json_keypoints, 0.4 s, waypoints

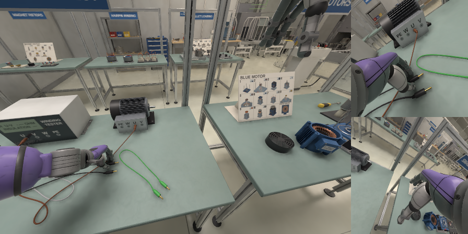R 442 -199 486, 0 0 -100, 100 0 0, 96, tips 15 -12 123, 21 106 124, 4 106 125, -13 107 122. L 428 328 16, 2 -6 -100, -97 -23 -1, 24, tips 15 -28 124, 23 -66 125, 7 -69 126, -10 -40 66. Base. Camera 153 4 521, 78 4 -63, 5 -100 0
{"right": {"points": [442.1, -199.2, 606.5, 384.4, -199.2, 486.4, 500.4, -199.1, 486.6], "thumb": [14.9, -12.0, 123.1], "index": [21.1, 105.6, 124.2], "middle": [3.9, 106.3, 125.3], "ring": [-12.5, 106.7, 121.6]}, "left": {"points": [425.4, 335.1, 135.8, 406.6, 323.2, 15.9, 449.5, 333.4, 16.2], "thumb": [15.0, -28.1, 124.0], "index": [23.5, -65.7, 125.2], "middle": [6.8, -68.7, 125.8], "ring": [-9.9, -40.4, 66.1]}, "base": [0.0, 0.0, 0.000]}

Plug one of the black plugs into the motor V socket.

{"right": {"points": [441.7, -198.5, 606.9, 384.0, -198.5, 486.7, 500.0, -198.5, 487.1]}, "left": {"points": [423.4, 337.8, 133.9, 407.3, 326.9, 14.1, 442.8, 335.6, 14.1], "thumb": [14.9, -32.1, 124.0], "index": [23.5, -59.7, 125.3], "middle": [6.2, -65.7, 125.0], "ring": [-9.9, -40.3, 66.0]}}
